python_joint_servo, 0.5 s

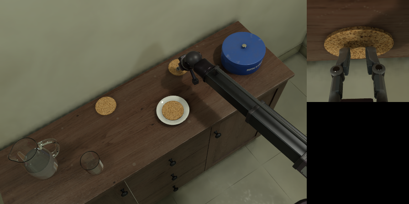R joints -8 211 211 -5 -60 10, 1043 128 25, 51 0 -86, 0 100 0, 20. Torso joints 493. Camera 275 620 1286, 46 -19 -86, -52 -85 -9
arm.servo_j([-0.143, 0.211, 0.211, -0.084, -1.042, 0.168])
arm.gripper.move(0.020)
torso.move(0.493)

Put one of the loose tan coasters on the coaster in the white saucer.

arm.servo_j([-0.135, 0.237, 0.237, -0.084, -1.018, 0.161])
arm.gripper.move(0.035)
